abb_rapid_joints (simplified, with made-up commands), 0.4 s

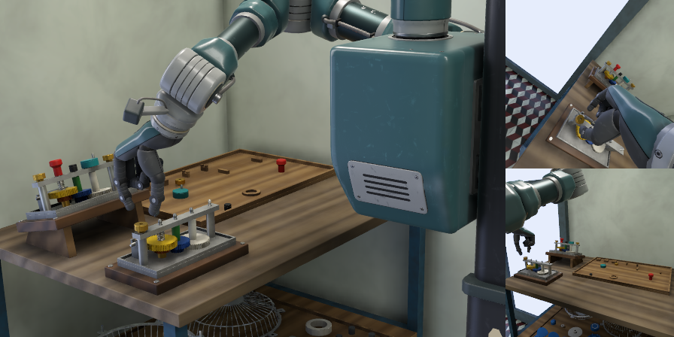R joints 108 7 -104 113 -115 83 -72, 443 137 124, 0 0 -100, 100 4 0, 21, tips 15 22 124, 16 72 125, 6 44 74, -10 41 66, -22 39 60. Torso joints 632. Camera -471 956 518, 62 -74 -27, -77 -64 -3
MoveAbsJ [107.5,6.6,-103.7,113.2,-114.6,82.6,-71.7], v10, fine, tool0;
g_MoveTo 20.6;
Set_thumb [15.1,22.1,124.2];
Set_index [15.6,71.7,125.5];
Set_middle [6.3,43.6,73.9];
Set_ring [-9.9,40.6,65.7];
Set_little [-21.5,39.4,59.6];
Set_torso [631.8];

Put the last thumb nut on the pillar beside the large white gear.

MoveAbsJ [107.9,7.5,-103.4,113.2,-114.1,82.4,-72.6], v20, fine, tool0;
Set_thumb [14.8,21.9,124.2];
Set_index [15.2,72.0,125.0];
Set_middle [6.2,43.9,73.9];
Set_ring [-9.9,41.3,65.8];
Set_little [-21.4,39.4,59.7];
